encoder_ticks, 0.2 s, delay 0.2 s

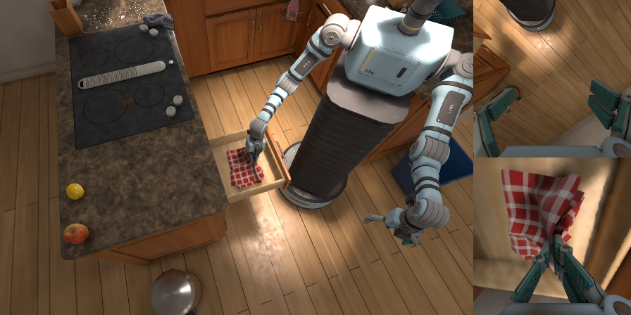R joints 7 22 77 25 -74 -51, 382 -342 803, 20 4 -98, -70 70 -12, 5. L joints 66 0 46 0 -112 0, 551 212 1078, 0 0 -100, 0 100 0, 120. Torso joints 472. Camera 923 -159 1970, -39 -20 -90, -45 89 0
2130,2297,2926,2334,1206,1467,5,2799,2048,2566,2047,779,2047,120,472

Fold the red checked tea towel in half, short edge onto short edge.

2112,2255,2861,2289,1308,1451,0,2799,2048,2566,2048,779,2047,120,472
